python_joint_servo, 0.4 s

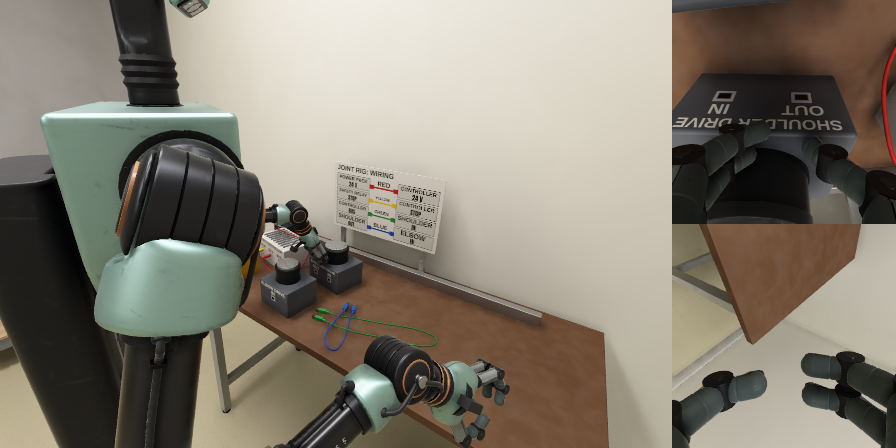R joints -23 17 130 -4 -57 5, 469 -310 236, 78 -14 -61, 62 24 75, 23, tips 0 -20 129, 12 19 131, -12 20 131. L joints 0 39 88 33 -64 -76, 508 490 118, 41 10 -91, -23 97 0, 29, tips 0 22 146, 12 -19 147, -12 -30 150. Torso joints 885. Base. Camera 58 -528 717, 42 82 -38, 89 -45 2
right.servo_j([-0.394, 0.291, 2.268, -0.071, -0.993, 0.079])
right.gripper.move(0.023)
right.move_thumb(0.000, -0.020, 0.129)
right.move_index(0.012, 0.019, 0.131)
right.move_middle(-0.012, 0.020, 0.131)
left.servo_j([-0.005, 0.677, 1.533, 0.572, -1.110, -1.332])
left.gripper.move(0.029)
left.move_thumb(0.000, 0.022, 0.146)
left.move_index(0.012, -0.019, 0.147)
left.move_middle(-0.012, -0.030, 0.150)
torso.move(0.885)
base.move(0.000, 0.000, 0.000)

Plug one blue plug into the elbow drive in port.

right.servo_j([-0.395, 0.289, 2.269, -0.073, -0.992, 0.078])
left.servo_j([-0.055, 0.694, 1.576, 0.576, -1.096, -1.292])
left.gripper.move(0.024)
left.move_thumb(0.000, 0.020, 0.146)
left.move_middle(-0.012, -0.019, 0.147)
